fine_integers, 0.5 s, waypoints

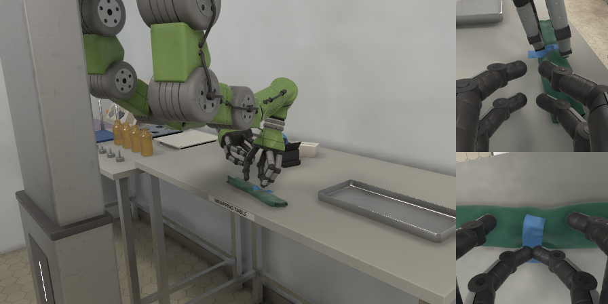R 426 -15 921, -35 0 -94, 13 99 -4, 65, tips 18 -41 146, 18 41 146, -18 6 146, -18 -6 146. L 483 107 952, -19 -89 -40, -98 21 0, 10, tips 19 13 147, 18 -13 146, -18 -12 147, -18 12 147. Base. Camera -327 -847 1321, 59 76 -27, 78 -62 -4
42556,-1544,92064,-1898,-27783,290,6517,1836,-4057,14622,1842,4059,14634,-1842,638,14580,-1842,-627,14551,48276,10714,95192,13195,-16270,8543,977,1853,1292,14698,1842,-1285,14648,-1842,-1242,14676,-1842,1246,14674,0,0,0

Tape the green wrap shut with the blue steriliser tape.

39295,-748,91610,-2698,-30673,46,6536,1835,-4063,14619,1842,4069,14627,-1842,617,14546,-1842,-619,14491,48244,10701,95206,13198,-16273,8542,961,1847,1211,14635,1842,-1343,14682,-1842,-1234,14700,-1842,1238,14697,-8,-1,0
